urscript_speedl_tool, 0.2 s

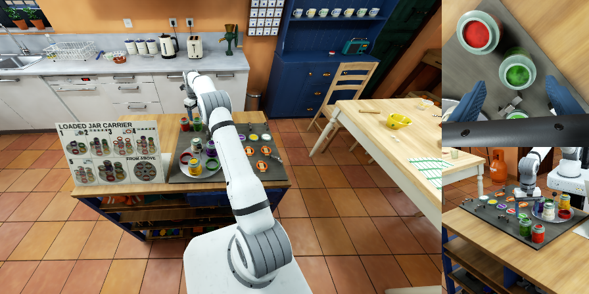R -146 563 780, 0 100 0, 59 0 81, 76. Camera 686, 0 73 68, 100 0 0

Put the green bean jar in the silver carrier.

speedl(in_tool([0.006, 0.009, 0.001, 0.00, 0.00, 0.00]), a=5)
rq_move(78)
